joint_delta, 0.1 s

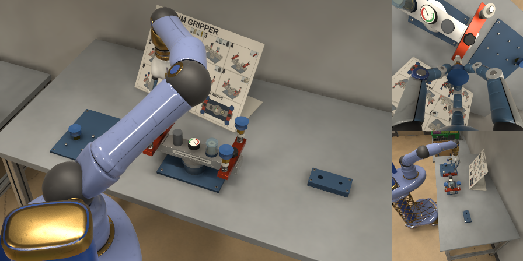R joints -101 -55 -100 95 -55 79 -49, 470 -246 201, 0 0 -100, 53 85 0, 30, tips 0 -22 146, 20 12 146, -20 12 146. Torso joints 568. Base. Camera -682 -165 1145, 72 -10 -68, -13 -99 1

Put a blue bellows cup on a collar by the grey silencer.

R498498498498499500500485t500513495i485492493m515490492
